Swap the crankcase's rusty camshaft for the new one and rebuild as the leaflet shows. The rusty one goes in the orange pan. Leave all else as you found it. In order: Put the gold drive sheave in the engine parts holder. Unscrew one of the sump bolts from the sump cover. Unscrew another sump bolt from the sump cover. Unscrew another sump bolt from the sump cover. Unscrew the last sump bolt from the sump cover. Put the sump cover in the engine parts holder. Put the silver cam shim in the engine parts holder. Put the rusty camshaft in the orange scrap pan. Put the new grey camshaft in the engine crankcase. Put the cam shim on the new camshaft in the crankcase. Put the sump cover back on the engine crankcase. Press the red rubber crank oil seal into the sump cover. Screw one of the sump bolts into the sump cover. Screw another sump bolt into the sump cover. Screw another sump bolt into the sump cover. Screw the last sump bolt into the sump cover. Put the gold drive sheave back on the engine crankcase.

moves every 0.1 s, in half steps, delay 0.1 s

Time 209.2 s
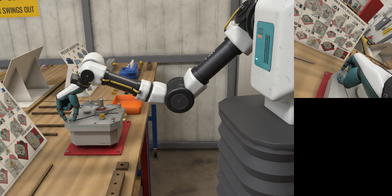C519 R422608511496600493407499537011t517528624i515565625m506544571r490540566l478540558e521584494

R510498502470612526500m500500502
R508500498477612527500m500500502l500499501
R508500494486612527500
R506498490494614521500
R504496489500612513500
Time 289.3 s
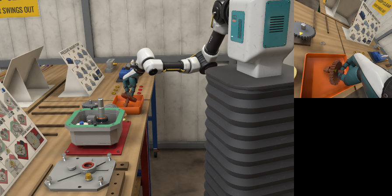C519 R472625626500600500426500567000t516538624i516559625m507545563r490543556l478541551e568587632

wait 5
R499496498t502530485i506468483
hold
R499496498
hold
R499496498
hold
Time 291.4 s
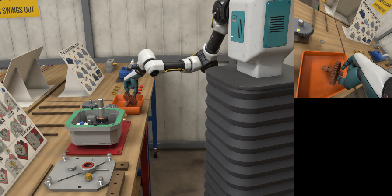C519 R472626627500600500426500567013t515526624i515567625m507543571r490541561l478539556e568587632

Rt500500501m500500502r500500502
R499494498m499500502r500500502l501500502
R499488498r500500502
R499474498r500500502l500500502
R491454492500496500500m500500501r500500502
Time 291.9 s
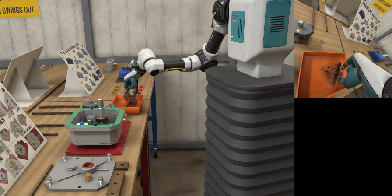C519 R472624627500600500426500567014t515526625i515567625m506544574r490541564l479539559e568585634

R477432484500486500500l500500501
R446426463500470500500r500499501
R408436441500448500500
R386456427500430500500
R380468422501418502500
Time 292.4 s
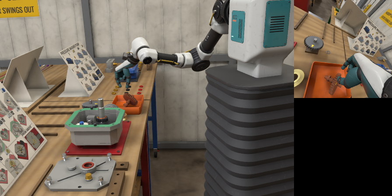C519 R460611619501600500412501547014t515526625i515567625m506543574r490540566l478539560e558585632

R393480431501412502500
R411492442501410502500
R426502452501410502500
R432508457499410502500
R437508460499414502500
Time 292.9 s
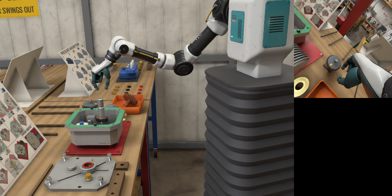C519 R435609604501600501405501468014t515526625i515567625m506543574r490540566l478539560e533583614

R443506462499424502500
R458504468501442502500
R473502477501460502500
R488498489500476500500
R499496496
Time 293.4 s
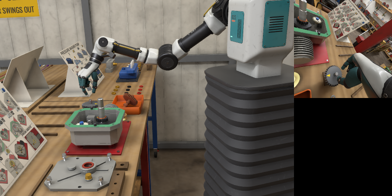C519 R425611597500600500428500431014t515526625i515567625m506543574r490540566l478539560e519575605

R502496499
hold
hold
hold
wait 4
R504506499
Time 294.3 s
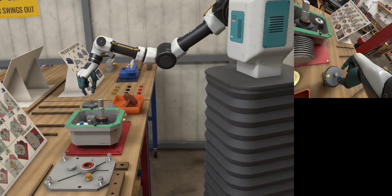C519 R424611597500600500430500429014t515526625i515567625m506543574r490540566l478539560e517573604

R504520499
R506538498
R506546498501500502500
R506540498
R504528499
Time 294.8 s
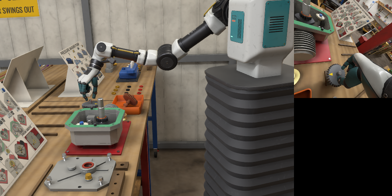C519 R425618597500600500430500429014t515526625i515567625m506543574r490540566l478539560e518574604

R503514497
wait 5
R504494499t500500499
hold
hold
R504496499
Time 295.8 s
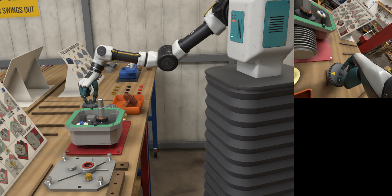C519 R425621597500600500430500429013t515527624i515567625m506543574r490540566l478539560e519575603

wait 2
Rt500503501i500496501
hold
Rt500504500i500495500
Rt500505500i501493500
Rt500505500i501493500
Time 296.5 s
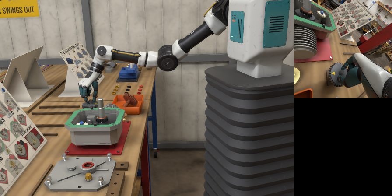C519 R425622597500600500430500429007t515531624i515562626m506544574r490540566l478539560e519575603

Rt500504500i500498499
Rt500501500i500498499
Rt501513496i502485495m500500499r500500499l501500499
Rt502525490i505472488m500500497r500500497l501500497
Rt504534483i507465481
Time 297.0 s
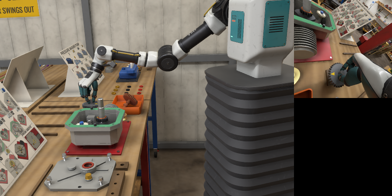C519 R425622597500600500430500429001t515534624i516557625m506544573r490540565l479539558e519575603

Ri507467482m500500497r500500497l501500497
Ri506466482m500500497r500500497l501500497
Rm500500497r500500497
Ri507466481m500500497r500500497l500500498
hold
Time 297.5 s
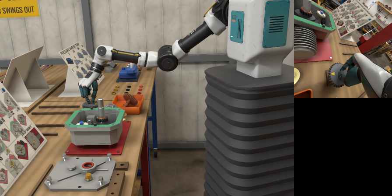C519 R425622597500600500430500429000t515535624i516557626m506544568r490540560l479539554e519575603

Rm500500497r500501497l500501498
hold
Rm500500497
Rm500500497r499501499l500501499
hold
hold
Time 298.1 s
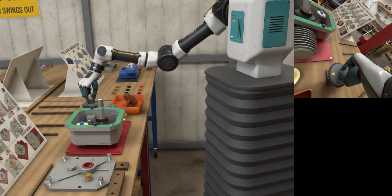C519 R425622597500600500430500429001t515535624i516557626m506544563r490541557l479541552e519575603

R504484499t505533484m500501499r500502499l500501499
R504474499
R504458499
R503446497
R503444497
R503454497
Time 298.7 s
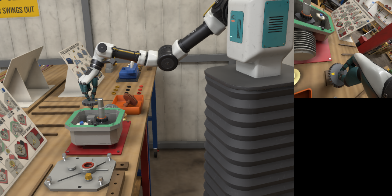C519 R425617597500600500430500429001t515535624i516557626m506545563r490543556l478542551e519575604

R502470499
hold
hold
hold
hold
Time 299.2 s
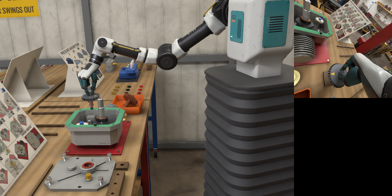C519 R425612598500600500430500429001t515535624i516557626m506545563r490543556l478542551e519574605

hold
hold
hold
hold
hold
